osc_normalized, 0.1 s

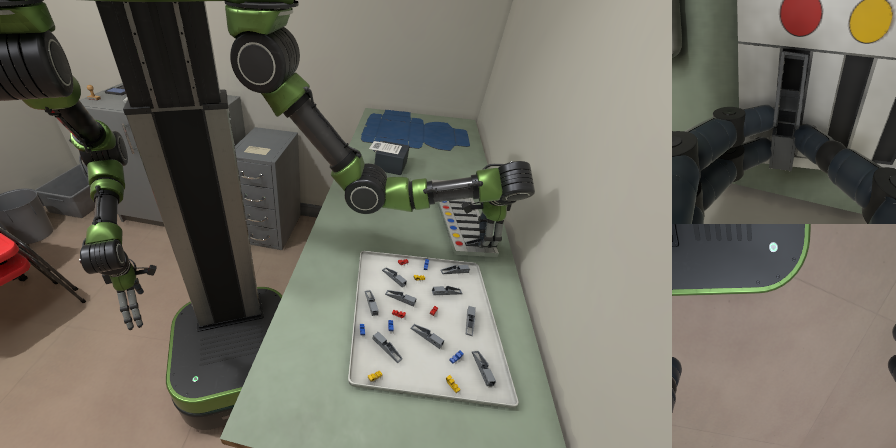R 116 -214 652, 15 3 -99, 98 9 15, 126, tips 0 -75 146, 12 74 147, -12 74 147. L 298 769 856, 7 5 -100, -95 32 -5, 10, tips 0 14 145, 12 -13 146, -12 -13 146. Base. Camera 883 139 1476, -75 24 -62, 28 96 3

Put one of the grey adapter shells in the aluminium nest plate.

[0.000, 0.000, 0.000, 0.000, 0.000, 0.000, -1.00, 0.000, 0.000, 0.000, 0.000, 0.000, 0.000, 0.000, 0.000, 0.000, -0.002, 0.004, -0.001, -0.027, 0.000, -0.001, 1.00, 0.000, 0.000, 0.000, 0.000, 0.000, 0.000, 0.000, 0.000, 0.000, 0.000, 0.000, 0.000]
